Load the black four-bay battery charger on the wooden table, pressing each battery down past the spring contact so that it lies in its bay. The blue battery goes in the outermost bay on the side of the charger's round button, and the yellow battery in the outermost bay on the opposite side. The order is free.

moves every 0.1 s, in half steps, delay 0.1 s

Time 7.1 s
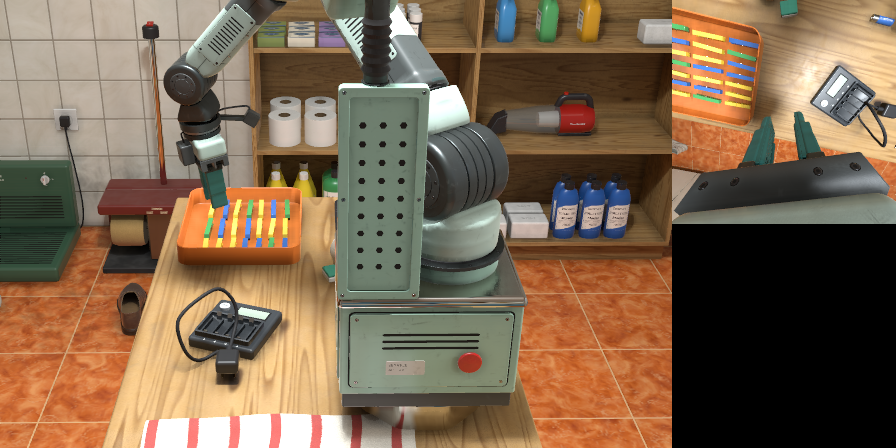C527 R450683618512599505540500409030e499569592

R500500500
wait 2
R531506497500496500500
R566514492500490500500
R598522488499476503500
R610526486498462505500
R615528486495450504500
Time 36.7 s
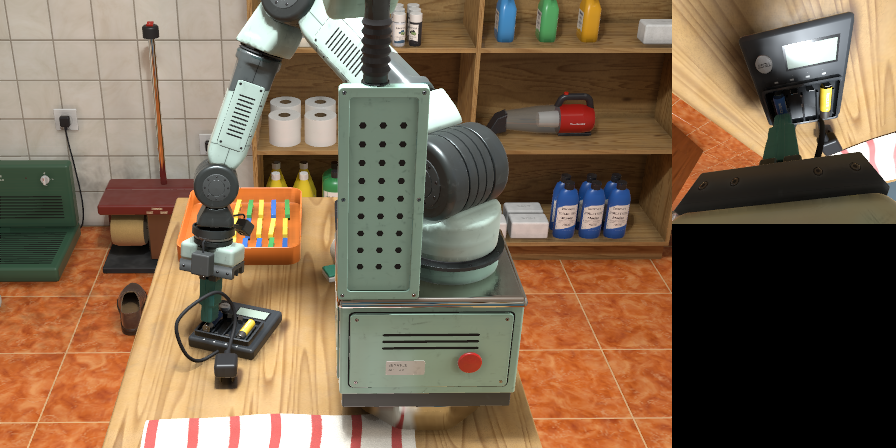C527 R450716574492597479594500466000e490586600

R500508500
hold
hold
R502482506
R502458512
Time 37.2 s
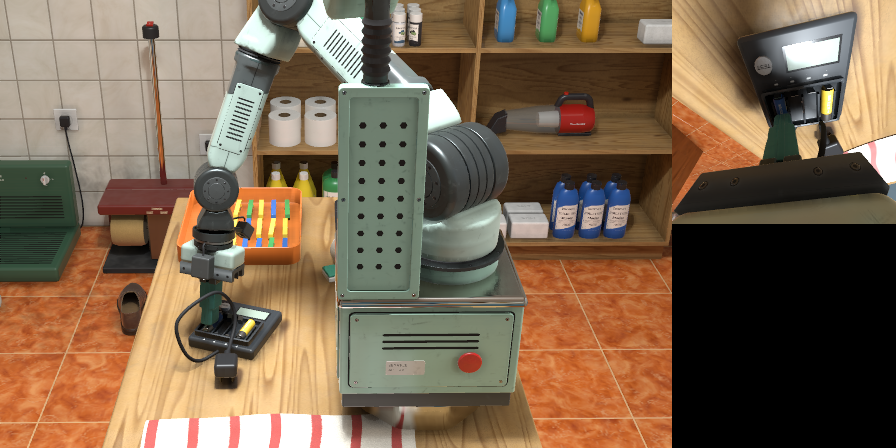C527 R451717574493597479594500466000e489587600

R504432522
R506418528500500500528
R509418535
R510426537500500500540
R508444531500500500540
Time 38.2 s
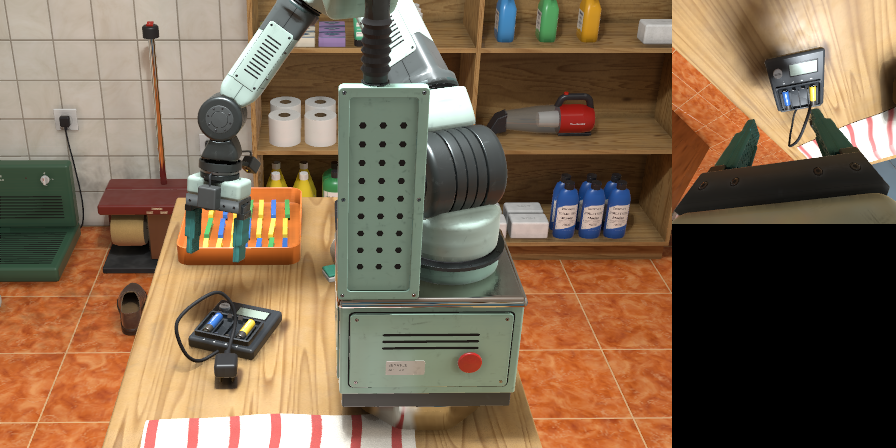C527 R453692585492597479594500466081e511573603

hold
hold
hold
hold
hold
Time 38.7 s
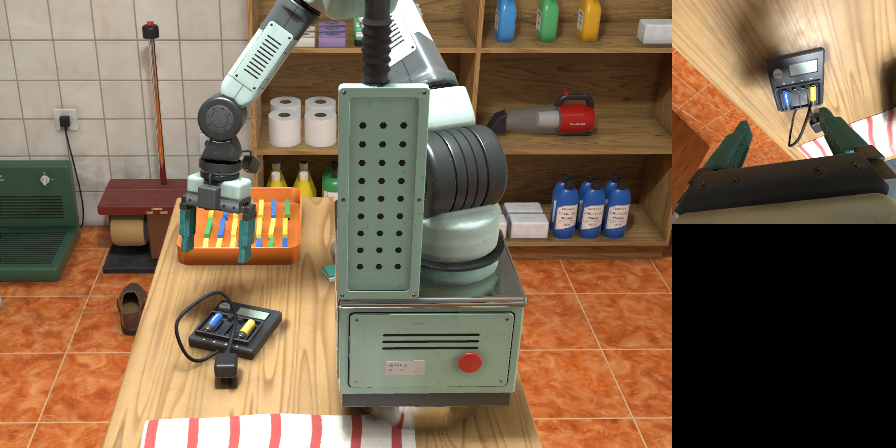C527 R453691585492597479594500466094e511573603

hold
hold
hold
hold
hold
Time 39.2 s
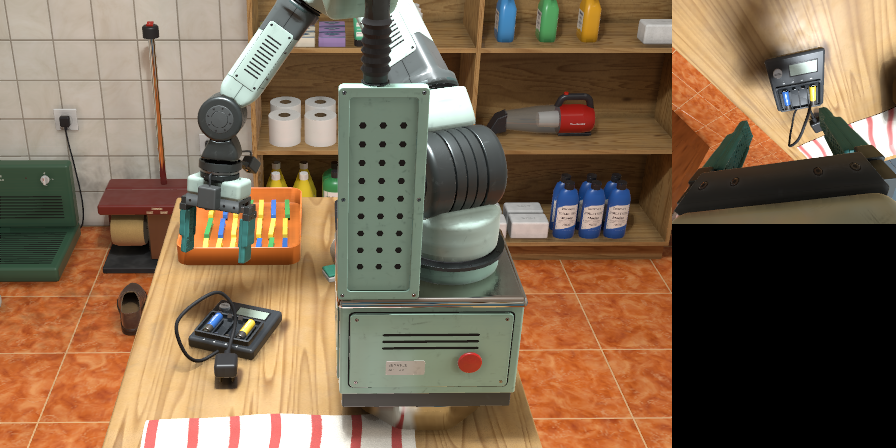C527 R453692585492597479594500466094e511573603

done
